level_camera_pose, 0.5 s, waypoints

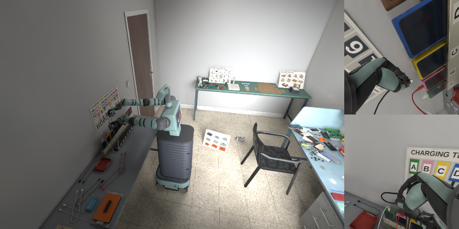R -631 951 1397, -23 70 -67, -97 -11 21, 0, tips 15 32 91, 16 43 92, 6 37 54. L -698 1173 1488, -25 31 -92, 97 1 -26, 1, tips 12 -30 104, 18 -41 105, 3 -45 105. Base. Camera 2147, -1 55 83, 100 1 0
R342738599477570433403489521000t500500500i500500500m500500500 L325793622475531408597501474001t500500500i500500500m500500500 B500500500

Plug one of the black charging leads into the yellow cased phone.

R340717605464568436407469520000t500505497i500497499m500500501 L337788606476532408597500475000t504481492i498511495m501506497
